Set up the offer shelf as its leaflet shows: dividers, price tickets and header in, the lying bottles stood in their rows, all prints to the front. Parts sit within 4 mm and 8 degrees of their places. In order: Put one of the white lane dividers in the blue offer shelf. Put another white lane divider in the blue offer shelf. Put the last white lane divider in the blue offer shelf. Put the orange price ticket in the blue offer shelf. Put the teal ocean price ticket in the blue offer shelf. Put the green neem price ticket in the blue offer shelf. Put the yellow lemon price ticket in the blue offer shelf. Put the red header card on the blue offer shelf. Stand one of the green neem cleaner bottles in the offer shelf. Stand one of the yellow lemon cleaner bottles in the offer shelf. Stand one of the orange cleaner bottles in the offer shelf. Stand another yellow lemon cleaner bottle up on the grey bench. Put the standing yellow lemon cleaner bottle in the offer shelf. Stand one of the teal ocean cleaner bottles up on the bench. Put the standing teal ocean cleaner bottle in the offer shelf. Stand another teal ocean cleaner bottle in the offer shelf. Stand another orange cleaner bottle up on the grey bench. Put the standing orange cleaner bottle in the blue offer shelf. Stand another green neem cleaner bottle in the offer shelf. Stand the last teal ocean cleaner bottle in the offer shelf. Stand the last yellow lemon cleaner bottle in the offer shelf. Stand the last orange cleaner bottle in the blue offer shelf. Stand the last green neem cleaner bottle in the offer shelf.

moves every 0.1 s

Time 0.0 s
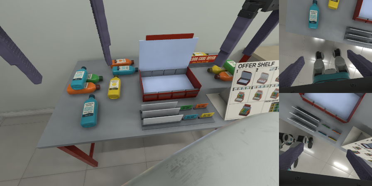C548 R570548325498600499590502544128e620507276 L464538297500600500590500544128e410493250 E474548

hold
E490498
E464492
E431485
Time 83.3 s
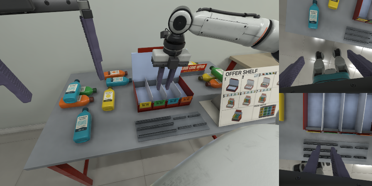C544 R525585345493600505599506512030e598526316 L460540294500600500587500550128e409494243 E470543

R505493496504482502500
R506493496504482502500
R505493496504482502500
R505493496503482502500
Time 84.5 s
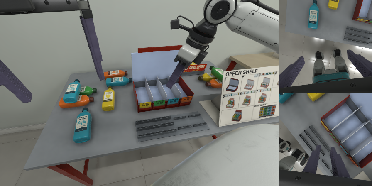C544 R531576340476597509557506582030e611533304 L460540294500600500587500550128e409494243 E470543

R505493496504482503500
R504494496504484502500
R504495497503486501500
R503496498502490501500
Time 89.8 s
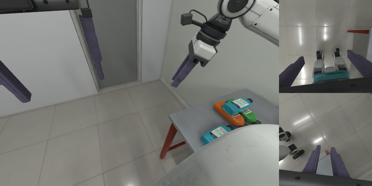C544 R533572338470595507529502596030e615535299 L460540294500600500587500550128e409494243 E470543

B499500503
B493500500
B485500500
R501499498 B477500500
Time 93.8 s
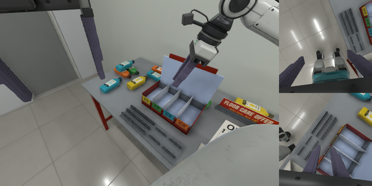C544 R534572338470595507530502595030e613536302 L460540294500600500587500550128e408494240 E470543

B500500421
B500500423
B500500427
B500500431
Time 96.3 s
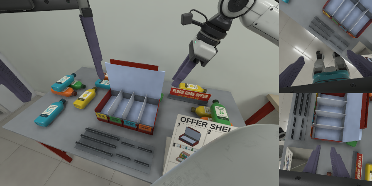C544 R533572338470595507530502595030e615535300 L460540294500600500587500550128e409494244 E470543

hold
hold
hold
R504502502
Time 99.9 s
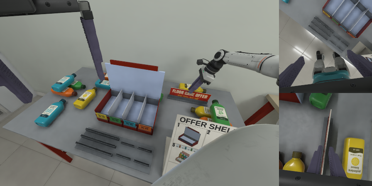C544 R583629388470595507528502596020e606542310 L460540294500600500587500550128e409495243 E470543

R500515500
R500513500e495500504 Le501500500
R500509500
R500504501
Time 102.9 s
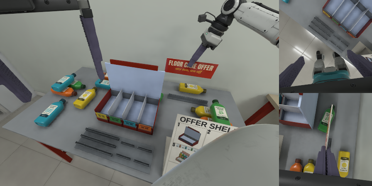C544 R565576385470595507529502596002e606530309 L460540294500600500587500550128e409494243 E470543

R482460496
R480461497
R477464498
R471469498e483481508
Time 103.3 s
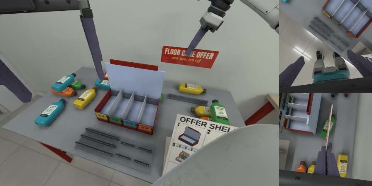C544 R556559383470595507529502596002e601524313 L460540294500600500587500550128e409494243 E470543

R465475498
R460482499
R457490500
R456496501
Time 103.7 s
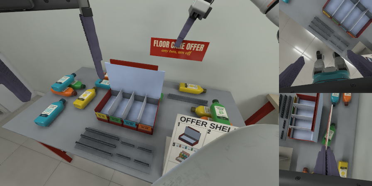C544 R539551383470595507529502596002e592517317 L460539294500600500587500550128e409494243 E470543

R456498501
R456499500e478491508
R456499499
R456498500
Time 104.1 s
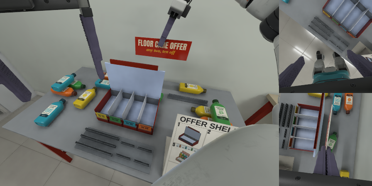C544 R520550383470595507529502596002e581513321 L460539294500600500587500550128e409494243 E470543

R455499501
R455499501
R455499500
R458498500e469493504
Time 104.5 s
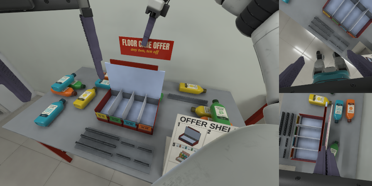C544 R500550383470595506528503596002e567511325 L460540294500600500587500550128e409494243 E470543

R463499500
R473504500
R483510500
R493510500
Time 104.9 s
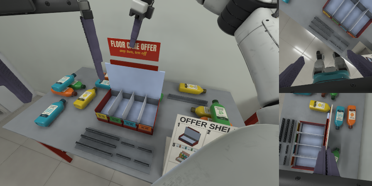C544 R488552383470595507529502596002e558511326 L460540294500600500587500550128e409494243 E470543

R499508500
hold
R500501500
hold
hold
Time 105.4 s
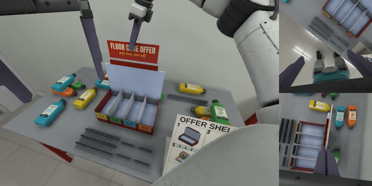C544 R487554383470595507529502596002e558512326 L460540294500600500587500550128e409494243 E470543

R500501499
R501502499
R501503499
R501505499
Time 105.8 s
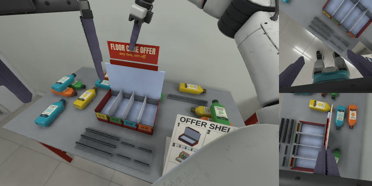C544 R488555383470595507529502596002e559512326 L460540294500600500587500550128e409494243 E470543

R501507499
R501507499
R500507500
R500507500
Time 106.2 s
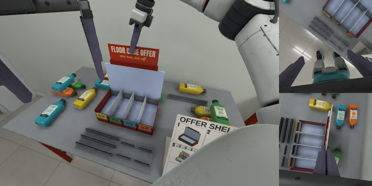C544 R488559382470595507528502596002e561514327 L460540294500600500587500550128e409494243 E470543

R500507500
R500506500
R500506500e502499499
R500507500
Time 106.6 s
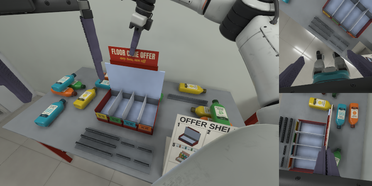C544 R488561382470595507529502596002e561514327 L460540294500600500587500550128e409494243 E470543

R500506500
R501506500
R501505500
R501506500
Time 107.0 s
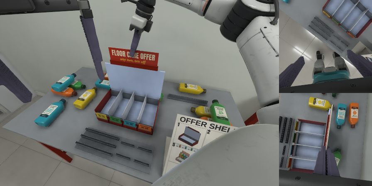C544 R488563383470595507528502596002e562515327 L460540294500600500587500550128e409494243 E470543

hold
hold
R500503501
R500500501499500500518
R500499500
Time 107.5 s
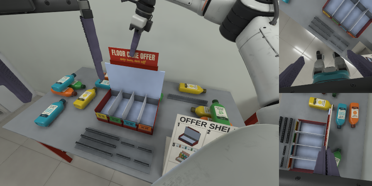C544 R488562382470595506528503596002e562515327 L460540294500600500587500550128e409494243 E470543

hold
hold
hold
hold
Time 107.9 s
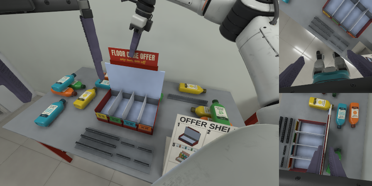C544 R488562382470595506529503596020e562515327 L460540294500600500587500550128e409494243 E470543

hold
R500495500
R501488499
R502478499
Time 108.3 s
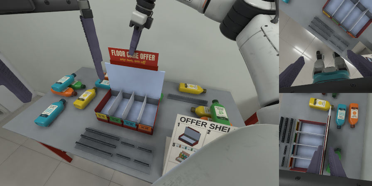C544 R488559382470595506528503596020e561514327 L460540294500600500587500550128e409494243 E470543

R506471498500501500500
R519475494498506499500
R534484490495511497540
R544495488493513496540e528495492
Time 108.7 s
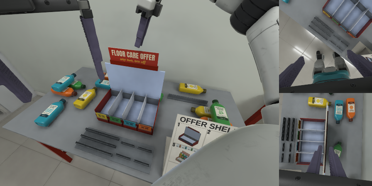C544 R498549379473596505539506592020e565510325 L460540294500600500587500550128e409494243 E470543

R547503486492514496540
R547506485492515496540
R547507485492515496540
R546509486492514496532
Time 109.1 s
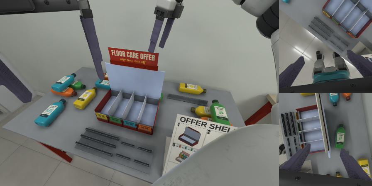C544 R519552373478598500559513580099e580511321 L460540294500600500587500550128e409494243 E470543

R545513486493514496500
R544518487493514496500e528510489
R543521487493513496500
R541524488493512496500
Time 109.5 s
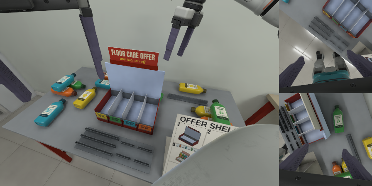C544 R538560367483598494575517564100e593516316 L460539294500600500587500550128e409494243 E470543

R539528488493511496500
R538530488494511497500
R537529489494511497500
R536530489494511497500
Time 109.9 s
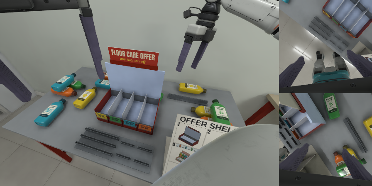C544 R555572362486598488585518549100e603525311 L460539294500600500587500550128e409494243 E470543

R536531489494511496500
R536530488494511496500
R536529488494511497500
R536529489495511497500
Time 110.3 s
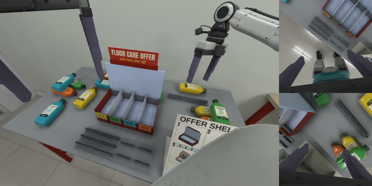C544 R571586356488598481593518532100e611533304 L460540294500600500587500550128e409494243 E470543

R537528489495511497500
R537529489494511497500
R537529490494511497500
R537529491494512496500
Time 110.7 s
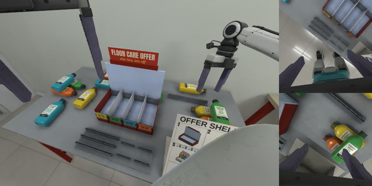C544 R587598352488596475598516514100e616539298 L460540294500600500587500550128e409494243 E470543

R537529493494513496500
R535529496493514496500
R532527498493515496500
R529525501493515495500
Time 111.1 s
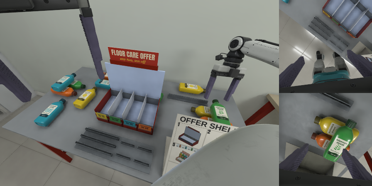C544 R602611350487594467599510491100e617540297 L460540294500600500587500550128e409494243 E470543

R527524503493515495500
R524522503494513496500
R520519503495511497500
R515513502497508497500
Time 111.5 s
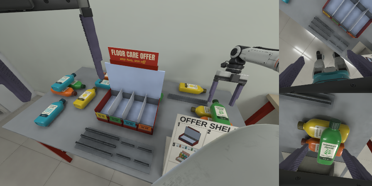C544 R611620351485591461596503471100e611539305 L460540294500600500587500550128e409494243 E470543

R509508502498505498500
R504503501
hold
hold
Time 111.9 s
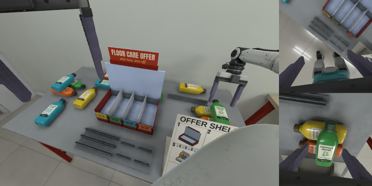C544 R613621351485590460595502469100e608540308 L460540294500600500587500550128e409494243 E470543

R500502499
R500505498
R499510495
R499514493
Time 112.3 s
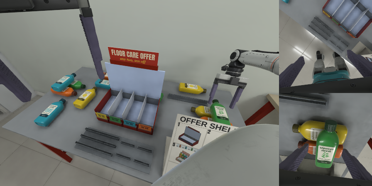C544 R613624350485590460595502469100e609540307 L460540294500600500587500550128e409494243 E470543

R499518491
R499520491
R499519492500500499500
R499516492500500499495
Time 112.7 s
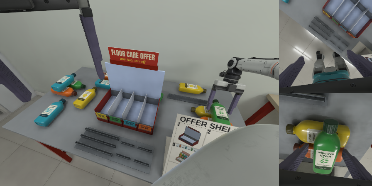C544 R612632346486591460595501469100e611542305 L460540294500600500587500550128e409494243 E470543

R499511494
R499507497
hold
R500501500
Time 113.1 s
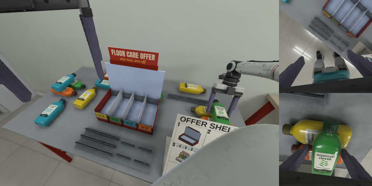C544 R612635345486591460595501469095e611542305 L460540294500600500587500550128e409494243 E470543

R500500500501500500460
R500500500501500500460
R500500500500500500460
R500500500500500500490
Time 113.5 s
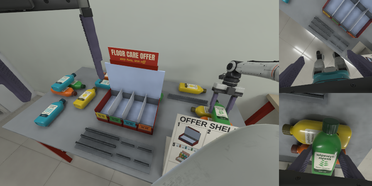C544 R612635345486591460595501469070e612542304 L460540294500600500587500550128e409494243 E470543

R500500500500500500490
R500500500500500500490
hold
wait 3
R500497500
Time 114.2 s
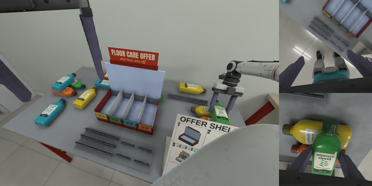C544 R612635345486591460595501469070e612542304 L460540294500600500587500550128e409494243 E470543

R500492500
R499483501500501501500
R499476500500502501500
R499473500500502500500
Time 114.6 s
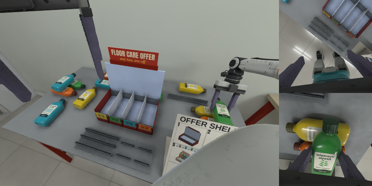C544 R612629345485591462595502468070e614541301 L460539294500600500587500550128e409494243 E470543

R500474500499502500500
R499481500
R499488499
hold
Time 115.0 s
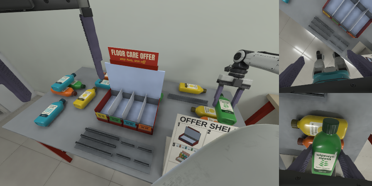C544 R612621345485591462594501466070e616541299 L460540294500600500587500550128e409494243 E470543

hold
hold
hold
R497495500500502500500 L498500500500502500500
R492491500501503500500 L495500500501504500500
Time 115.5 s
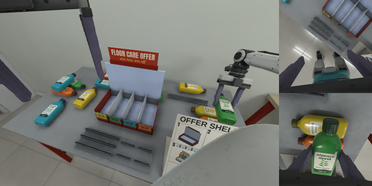C544 R611621345485591462594501465070e616541298 L460540294500600500587501549128e409494243 E470543

R483487500502504499500 L490501501502507500500
R475484499503506499500 L486501501503510500500e489500491
R467482500505507498500 L483502501503513500500e487498487
R463482500506507497500 L481501501503515500500
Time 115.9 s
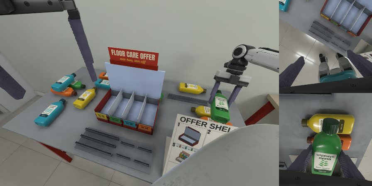C544 R601615345484594469590501457070e620542293 L455540295500600503593499535128e405495240 E470543

R460483501508507497500 L480501502504515500500
R460483501509507496500 L480502502504515499500
R461483500510506495500 L480502501504515500500
R462483500511505494500 L480502502504515500500e486508490
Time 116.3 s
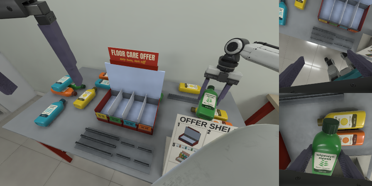C544 R584608345490598485586501449070e622543288 L446541296502600509599497513128e397499236 E470543

R462483500511504494500 L481502502503515500500
R462484500511504493500 L481503501503515500500
R462484500512503493500 L480502501504515500500
R463484500513502492500 L480501502504515500500
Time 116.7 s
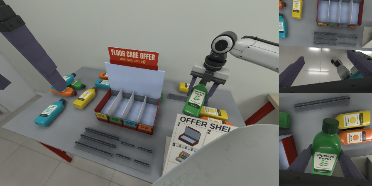C544 R568602346501600504583502444070e620541292 L438542296505599514599496489128e391503231 E470543

R465484500513501492500 L481501502504515500500
R466485500512501492500 L481502502503515500500
R466485500512501492500 L481502501503515500500
R466485501512499492500 L480502501504515500500
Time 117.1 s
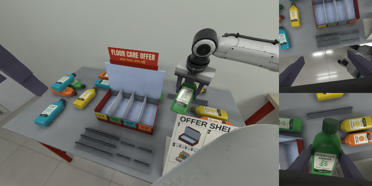C544 R553596346514596524582502443070e612537304 L429542297509598517594497466128e386508228 E470543

R466486502512498492500e466483534 L480502501504515500500e490508489
R466488503513498492500 L481502501504515500500
R466491506513498492500 L484502501503514500500
R465494509513497492500e450486529 L486501501503511500500
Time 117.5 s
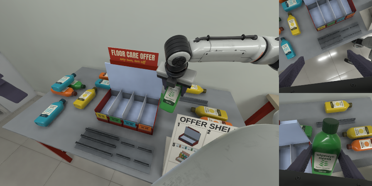C544 R538591348525587543584502446070e595531318 L421544298514597520584499446128e382512224 E470543

R464496511513496492500e446482525 L490501501502508500500
R463497511513495492500e443478519 L494501500501505500500
R463497512513495493500e441476513 L497500500
R462497512513494493500e441478508
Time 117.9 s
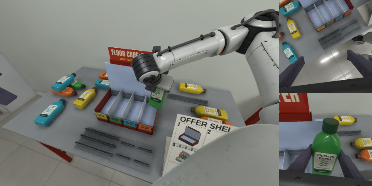C544 R522590353533572561587502451070e570522327 L418544298515597521579500439128e381514223 E470543

R461497512512493494500
R460497512512493495500e447497502
R459497513512492495500
R458497512511491495500
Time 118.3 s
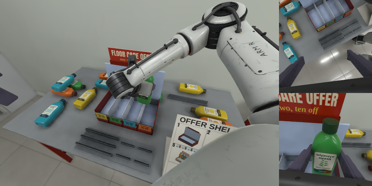C544 R505590359531556577592502461070e547520329 L418544298515597521579501439128e381514223 E470543

R457498512509491497500
R458499513508492498500e464505493
R461500518506494498500
R466502522504496498500
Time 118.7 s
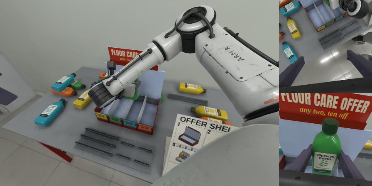C544 R487590366525545586596502472070e531521326 L418544298515597521579500439128e381514223 E470543

R474505525503498499500
R481507524
R488507517501499500500
R494505510
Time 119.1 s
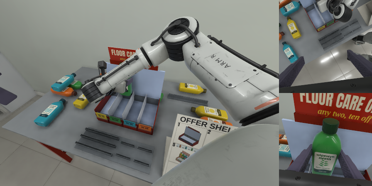C544 R477593375524542587596501473070e524527325 L418544298515597521579500439128e381513223 E470543

R498501505
R500499501
R501499499501500500500
hold
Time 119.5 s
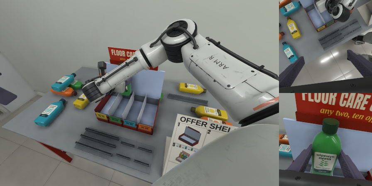C544 R477594377523542588597502474070e524527325 L418544298515597521579500439128e381514223 E470543

hold
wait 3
L501499499
hold
hold
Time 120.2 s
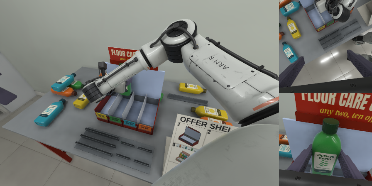C544 R477594377523542588596502474070e524527325 L418543298515597521579500439128e381513223 E470543

L500500499
hold
R500501500
R500505500501501500500
R499513500
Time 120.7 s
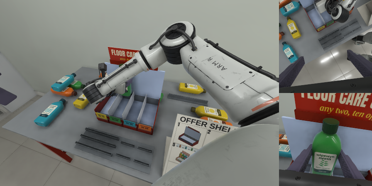C544 R477596377524541588596502473070e524529325 L418544298515597521579500439128e381513223 E470543

R499522500501500500500
R500528500
R501530499
R500527499
